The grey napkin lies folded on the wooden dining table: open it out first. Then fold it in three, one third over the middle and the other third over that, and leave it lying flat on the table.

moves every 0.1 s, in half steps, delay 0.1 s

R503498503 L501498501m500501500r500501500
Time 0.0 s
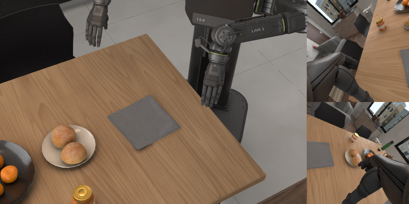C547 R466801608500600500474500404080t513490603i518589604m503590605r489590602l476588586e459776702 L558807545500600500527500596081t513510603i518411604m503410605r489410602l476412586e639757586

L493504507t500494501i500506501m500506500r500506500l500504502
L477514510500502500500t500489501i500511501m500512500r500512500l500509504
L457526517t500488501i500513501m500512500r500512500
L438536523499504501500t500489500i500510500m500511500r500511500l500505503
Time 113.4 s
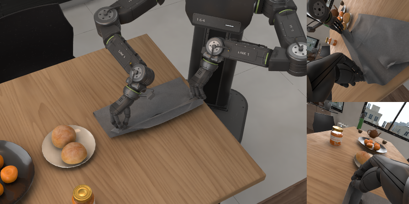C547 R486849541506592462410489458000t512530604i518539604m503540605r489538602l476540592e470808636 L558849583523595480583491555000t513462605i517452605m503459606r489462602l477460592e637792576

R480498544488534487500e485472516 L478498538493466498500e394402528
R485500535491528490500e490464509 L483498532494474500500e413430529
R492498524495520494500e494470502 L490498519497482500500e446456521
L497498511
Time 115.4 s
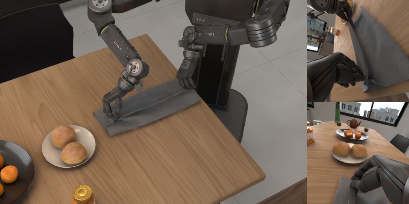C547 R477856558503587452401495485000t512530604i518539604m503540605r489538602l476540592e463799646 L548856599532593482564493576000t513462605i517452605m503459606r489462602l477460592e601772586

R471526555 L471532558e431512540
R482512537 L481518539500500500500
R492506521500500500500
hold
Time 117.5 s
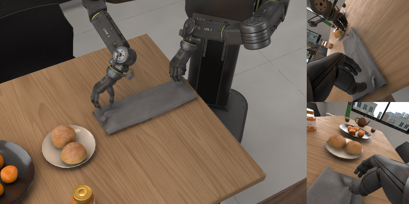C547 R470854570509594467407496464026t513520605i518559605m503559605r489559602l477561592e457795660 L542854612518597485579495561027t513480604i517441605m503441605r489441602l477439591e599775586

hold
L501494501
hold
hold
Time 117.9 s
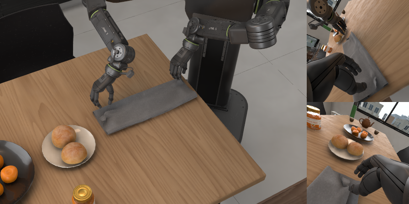C547 R470851570510596472409497459026t513520605i518559605m503559605r489559602l477561592e457793660 L541852613514598486582496556027t513480604i517441605m503441605r489441602l477439591e604773585

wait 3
L504500502
hold
hold
L503500500
hold
hold
R507502499505496503500t500496500i500504500m500504500r500504500l500504500 L488500489501502504500t500505500i500495500m500495500r500495500l500495500
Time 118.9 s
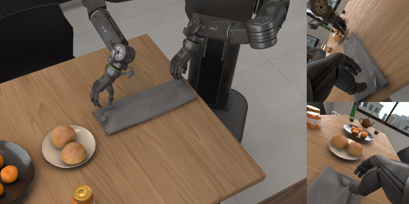C547 R470852570510596472409497459026t513520605i518559605m503559605r489559602l477561592e457794660 L542852612514598486582496557027t513480604i517441605m503441605r489441602l477439591e604773585

R511506498512494505500t500490500i500510500m500510500r500510500l500509500 L474504477505504509500t500511500i500489500m500489500r500490500l500490500
R516514494519492507500t500490500i500510500m500510500r500510500 L458510465509506510500r500490500l500491500
R517520493525490510500 L451516458512508513500
R519526491526488511500l500503500 L447522456513508515500l500498500
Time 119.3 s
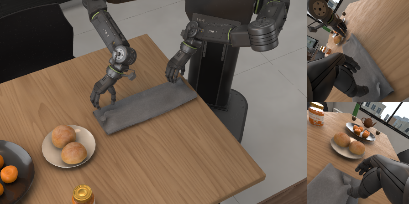C547 R472854569508598481411498455046t513510605i518569605m503569606r489569602l477569592e458793656 L536853608509599490584498554047t512490604i517431605m503431605r489431602l477429592e606776583

R519530491529486514500e521490449 L450528456515508516500
R519532491528486513500e524482446 L455534462515508514500
R515534492522488513500e524486446 L464540468513508512500e508542491
R512536495515492508500 L473542479e496540496
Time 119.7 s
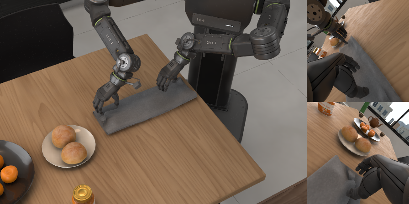C547 R474859568502600495414499449048t513509605i518570605m503570606r489570602l477572592e461792649 L529858602503600497586499551048t512491604i517430605m503430605r489430602l477428592e608781581

R509538498 L482542486e495536497
R506532500 L490534495e492530500
R504524502 L496526498e494522500
Le497512500
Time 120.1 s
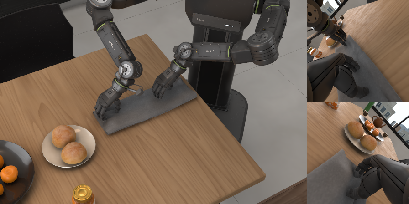C547 R475864568500600500415500447048t513509605i518570605m503570606r489570602l477572592e463792645 L525864600500600500587500549048t512491604i517430605m503430605r489430602l477428592e607787581

R503504500
hold
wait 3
R500500503t500495500i499504500m501505500r500504500l501502500 L500500503499500501500
R498500507499502501500t500494500i499505500m501506500 L500500506
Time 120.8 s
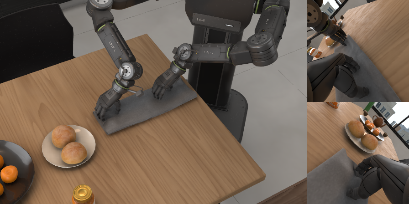C547 R475865568500600500415499447048t512509605i518570605m503570605r489570602l477572592e463793644 L525865600500600500587500549048t512491604i517430605m503430605r489430602l477428592e607788581

R494500511499506501500t500494499i500505500 L498500510500502503500
R491500514499510501500i500503500m500504500l500501500 L495500512500504503500
R489500518500512500500i501500500 L494500514
R489500518500512500500i500499500l499502500 L493500517500506500500
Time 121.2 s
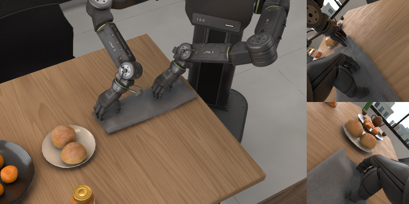C547 R474865569499600499414499449058t513504604i517575605m504575605r489574602l478574592e463793645 L525865601499600499587501548048t512491604i517430605m503430605r489430602l477428592e606789581

R489500518500510500500 L495500515t501500500
R491500516501510501500t500501500i500499500e500492503 L495500515500506500500
R494500514501508501500m499500500e500490500 L497500511t502500500
R494500511500508500500t500502501e503486495 L497500508t502500501
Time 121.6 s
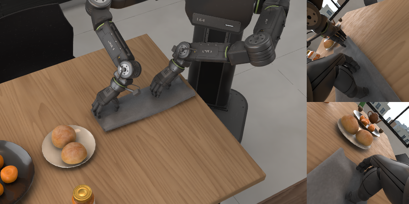C547 R472866572499600499411498454059t512503604i518574605m504575605r489574602l477575592e462793646 L523865603499600499589501546048t512491604i517430605m503430605r489430602l477428592e605789581

hold
Rm499499500
Rt500502500
Rt500504500i500498500m500499500r500496500l500497500
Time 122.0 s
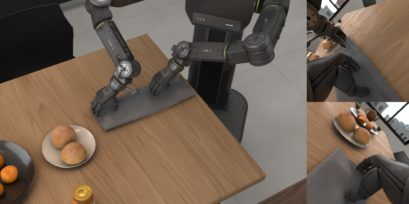C547 R471866573499600499410499457058t513503605i518574605m503575605r489574602l477575592e462791646 L523865604499600499589501545048t512491605i517430605m503430605r489430602l477428592e604789582

Rt500509500i500496500m501498500l500496500 L501502501t501498500i500502500m500501500r500504500l500505500
Rt500512500i500494500m501497500r500496500l500497500 Lt501494499i500504500m500502500r500506500l500506500
Rt500509500r500497500l500499499 Lt501491499i500506500m500503500
Rm500497500r500496500l499499498 L501502501m500504500r500504500l500504500
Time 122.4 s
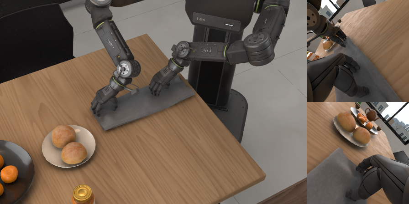C547 R471865573499600499410499457048t513510605i518570605m504573605r489570602l478568593e462791646 L523865604499600500589501545044t513488605i517433605m503431605r489434602l477433592e604789582

Ri500498500m500496500r500495500l499498498 Lt500496500i500504500m500504500r500505500l500505500
Ri500498500 Lt500497500i500503500m500504500r500505500l500505500
Rt500502500r500497500l500499499 Lt500499500m500503500r500504500l500504500
Rr500498500l500499500 Li500502500m500503500r500503500l500503500
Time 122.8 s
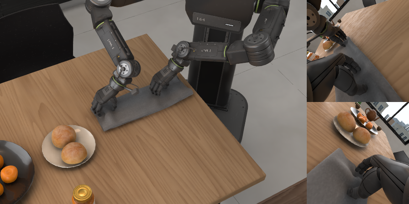C547 R471865573499600499410499457044t513511605i518567605m504569605r489565602l477565592e462791646 L523865604499600500589501545035t513484604i517437605m503436605r489440602l477438592e604789582

Rm500499500r500498500 Lr500503500l500503500
Ri500499500l500499500 Li500502500
R501494501t500507499i500496500m500497500 L501496501t500494499i500504499m500503499
R504486502t501511499i500494500m500496500r500499500l500499500 L501490501t501490498i500506499m500504499r500501500
R510478505501498501500t501511499i500494500m500496500r500498500l500499500 L501482501t501490498i500506499r500501500l500501500
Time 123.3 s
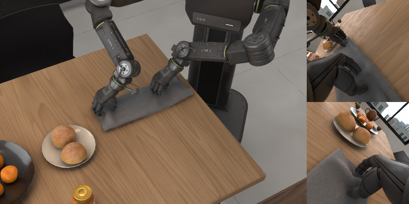C547 R471865573499600499410499457042t513512605i518566605m504568605r489562602l477564592e462791646 L523865604499600500589501545032t513483604i517439605m503439605r489443602l477442592e604789582

R518472511t500509499i500494499m500495500r500496500l500496500 L500478503499498501500t500493499m500503500r500502500l500502500
R529476520500494500500t500507499i500494499m500495500r500495500l500495500e498480507 L498480504t500496500i500503500m500503500r500503500l500503500
R538484528500492500500t500506499i500495499m500495500r500495500l500495500e498478507 L497488503499496501500t499505502i500498501m500501501r500498500l500498500
R541496528500490500500t499497501i500499500m500498500r500499500l500499500e501480501 L496496504t499503501i500499500
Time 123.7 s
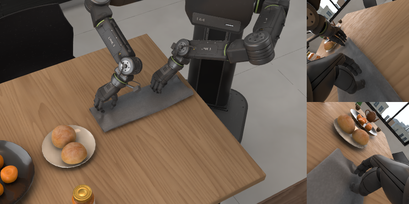C547 R473862574499600499410499456022t513525603i518558605m504562605r489559602l477560592e462789647 L522863604498600499589502546016t513473602i517445604m503443604r489445602l476444592e604787582

R538506525500490500500t499496501i500502501m500501500 L496504504t499505502i500498501
R530514519t500501500i500499500m500499500 L498510504e497524500
R519512512500496500500t500499500i500501500m499500500 Le503522497
Rt500504500i500498500m500498500
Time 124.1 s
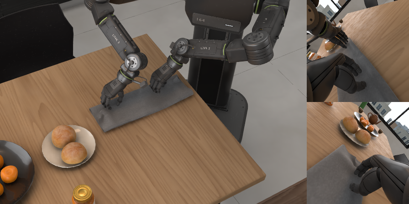C547 R479863578499600499413498451022t513524604i518557605m504560605r489557602l477559592e462787648 L521863605498600499588502547022t512478605i517443605m503443605r489443602l477441592e603788582

Rt500497501i500501501m500498501 L501502501
L501500501
Rm500499500
R501500501 L501500501
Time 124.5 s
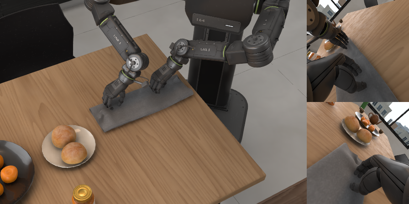C547 R480864579499600499413498451021t513523604i518557606m503558606r489558602l477559592e462788648 L521864605498600499588502547023t512479605i517443606m503443605r489442602l476441592e604790582

R503504503 L501504501
R503508503 L500508500
R504512504 L499512501e499522499
Le503524497
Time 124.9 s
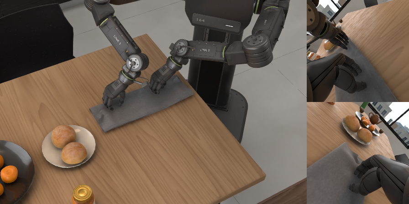C547 R480864579499600499413498451022t513522605i518557606m503557605r489558602l477559592e462788648 L521865605498600499588502547023t512479605i517443606m503443605r489442602l476441592e603791582

R504506502 L501506501
hold
Lt501500499
Rt500499500
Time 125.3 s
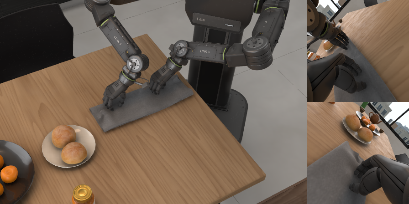C547 R480865579499600499413498451022t513523604i518557606m503557605r489558602l477559592e462788647 L521865605498600499588502547023t512478604i517443606m503443605r489442602l476441592e604793582

Rt500498500i500499499
R501500501t500503500i500495499m500497500r500497500l500497500 Lt501496500i500505500m500503500r500504500l500504500
Rt500504500i500494500m500495500r500495500l500495500 Li500506500m500505500r500506500l500505500
Ri500496500m500495500l500495500 Li500507499m500505500r500506500l500505500
R501500501500500503500t500505500i500496500m500495500r500495500l500495500 Lt500496500i500508499m500505500r500506500l500505500
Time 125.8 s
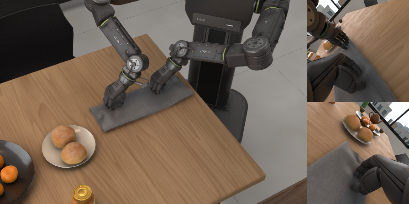C547 R480865579499600499413499451016t513524605i518552605m503553605r489553602l477555592e462788647 L521865605498600499588502547016t513476604i517447606m503447605r489448602l476445592e604794582

Rt500505500i500495500m500495500r500495500l500495500 Lt500496500i500508499m500505500r500506500l500505500
Rt500506500m500495500r500495500l500495500 Lt500496500m500505500r500506500l501505500
Rt500507499i500495500m500495500r500495500l500495500 Lt500496500i500502499m500505500r500506500l501505500
Rt500503499i500495500m500495500r500495500l500495500 Lt500496500i500502499m500505500r500506500l500505500
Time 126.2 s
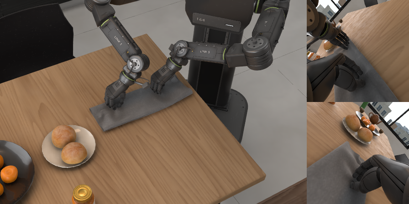C547 R480865579498600499413498451009t512526605i518548605m503548605r489548602l477550592e462788647 L521865605498600499588502547009t513472604i518449606m503452606r489454603l477451592e604794582

Ri500495500m500495500r500495500l500495500 Lt500495500m500506500r500506499l500505500
Ri500494499m500495500r500495500l501495500 Lt500495500m500506499r500505499l500505500
Ri500494499m500494500r500495500l501495500 Lt500495500m500503499l500505500
Rt500504499i500499499m500499499r500495500l500496500 Lt500494500m500501499l500504500
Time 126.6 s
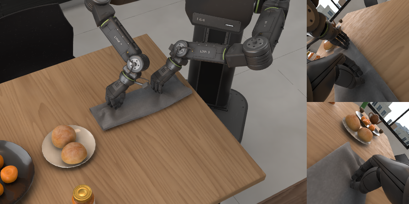C547 R480865579498600499413498451003t513526605i518541605m503542606r489542602l477543592e462788647 L521865605498600499588502547002t513468605i518451605m503456606r489461602l477457592e604794582

Rt500506499i500499500m500500499 Lt500494500
Rt500507499i499500500m500500499 Lt500493499
Ri500499500m500499500 Lt500494498i500502499m501504499r500499500l500499500
hold
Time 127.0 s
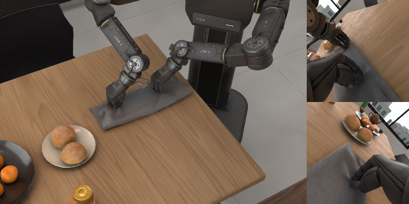C547 R480865579498600499413498451000t512528605i517541605m503541605r489538602l476540592e462788647 L521865605498600499588502547000t513464605i518451605m503454606r489462602l477460592e604794582

Li500503499
Rm500499500
Rt500506499 Li500502500
hold
Rt500507498i499498499
Rm500499500
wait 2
R500496503 L503498503
R500490503 L501492504
R497486505 L498486507
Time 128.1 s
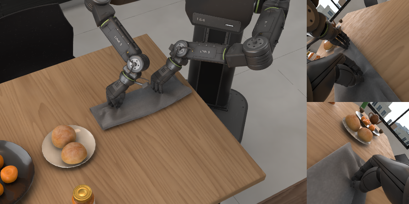C547 R480865579498600499413498451000t512528605i517539604m503539605r489538602l476540592e462788647 L521865605498600499588502547000t513465605i518452606m503455606r489461602l476459592e604793582

R495482510 L498484510
R492486518 L496486514
R489490523 L495492518e491512502
R489498526 L492498521e488520505
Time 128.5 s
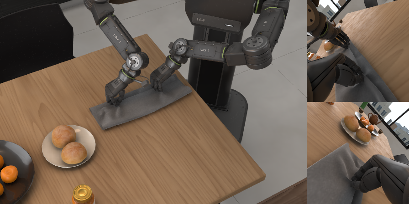C547 R479863581498600499413498451000t512528605i517539604m503539605r489538602l476540592e461788649 L520863606498600499588502547000t513465605i518451606m504455607r489461602l476459592e603792582

R489502523 L493504519e494528502
R490506519 L495506515e493530504
R495506515 L497506511e497532503
R498504510 Le497524503
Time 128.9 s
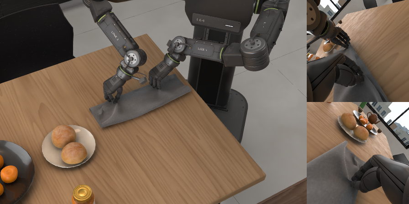C547 R477863584498600499413498451000t512528605i517539604m503539605r489538602l476540592e459788653 L519863609498600499588502547000t513465605i518451606m504456607r489461602l476459592e602796582

hold
hold
hold
R500504500 L503506503e503516500
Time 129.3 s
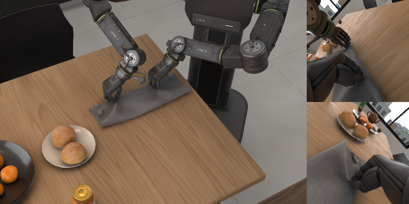C547 R477864585498600499413498451000t512528605i517539604m503539605r489538602l476540592e459789654 L518864609498600499588502547000t513465605i518451606m504456607r489461602l476459592e602799583

R500508500t501504499i501503501m500504500r500505501l499504501 L504510502t500499499i500500499m500499499r500496501l499496500e506528500
R500508500t501497499i501512502m500513501r499511501l498511501 L504510502t500508500i500494500m500492499r499488501l499490501e510532499
R500504500t501492499i500518501m500517501r499522501l500519500 L505506503t500515500i500490500m500491498r500480502l500485500e510530499
Rt500490500i500517501m500512500r500514500l501515500 L505502503t500515500m500487500r500485500l501485500
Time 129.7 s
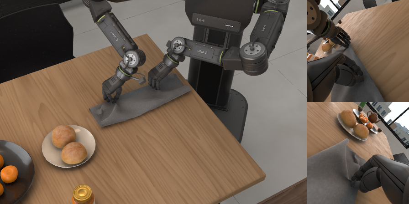C547 R476865585498600499413498451001t512529604i518541605m503544605r489543603l475544593e459789654 L518865610498600499588502547000t513465604i518450605m504454605r489456603l476455592e603802582

R500500500i500514499m500511499r501507499l501508499 L507502505t500514500
Ri500511498r501504499l501505499 Lt500511500l501495499
R499500499m500506500 L507500505t500510500i500498500
Rt500498500i500502499m500502500 L507500505t500508500
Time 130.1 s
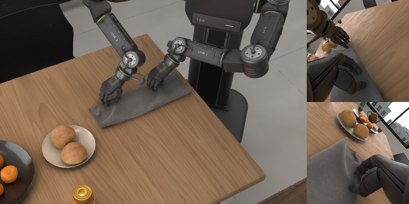C547 R476865585498600499413498451028t512520604i518561605m503560605r489558602l476560592e459789654 L519865610498600499588502547025t513479604i518442605m504442605r489441603l477440592e604804582

R500500500i500499501m500500501 L507500505m500499500l500499500
Rt501501500i500502501m500501500r500499500l500499500 Lt500503500r500501500l500501500
Rt501507499i500500501m500499500r500498500l500498500 Lt500494500i500503500m500502500r500505500l500506500
Rt501512498i500497499m500498499 Lt501487499i500506499m500504499
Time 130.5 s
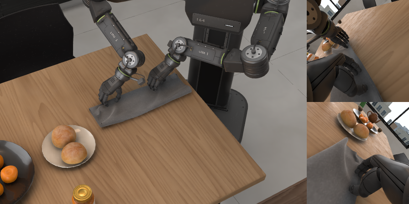C547 R476865585498600499413498451030t512519604i518562605m503561605r489560602l477562592e459789654 L520865610498600499588502547031t513484604i518441605m504440605r489441603l477439591e604804582

Rt501514497i500495499 Lt501484497i500508498m500505498
Ri500496499m500497500r500499500l500498500 Lm500504499r501503499l500502500
R501498501t500502500i500499500r500498500 Lt500496500i500503500m500503500r500503500l500502500
Rt500497501m500499500r500498500l500498500 Lt500503502i500500501m500501501r500503500l500502500
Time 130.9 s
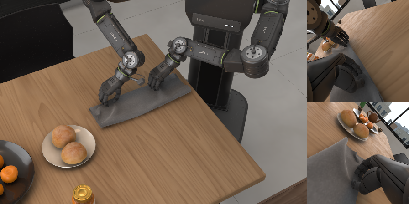C547 R476866585498600499413498451014t513532602i518559604m503558604r489558602l476559592e459789654 L520866610498600499588502547010t514470602i518448604m504445604r489446602l477445591e604804582

Rt500496502i500501501r500498500l500498500 Lt499505502r500503500l500503500
Rt500496501r500498500 Lm500501500r500503500l500503500
Rt500497501 Lm500502500r500503500l500503500
Rm500500501l501499500 Lt500502500
